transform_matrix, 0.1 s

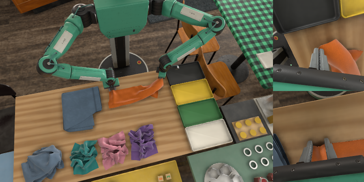R 432 -162 14, 0 0 -100, 0 100 0, 30. L 437 213 58, 0 0 -100, 90 -43 0, 2. Base. Camera 1034 -170 1293, -39 13 -91, 25 97 3
right matrix: -1.000 0.003 0.002 0.432 0.003 1.000 0.001 -0.162 -0.002 0.001 -1.000 0.014; gripper: 0.030
left matrix: 0.427 0.904 0.000 0.437 0.904 -0.427 0.000 0.213 0.000 0.000 -1.000 0.058; gripper: 0.002
base: 0.000 0.000 0.000

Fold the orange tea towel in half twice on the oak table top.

right matrix: -1.000 0.003 0.004 0.432 0.003 1.000 0.001 -0.162 -0.004 0.001 -1.000 0.013; gripper: 0.029
left matrix: 0.426 0.905 -0.001 0.437 0.905 -0.426 0.001 0.213 0.000 -0.001 -1.000 0.058
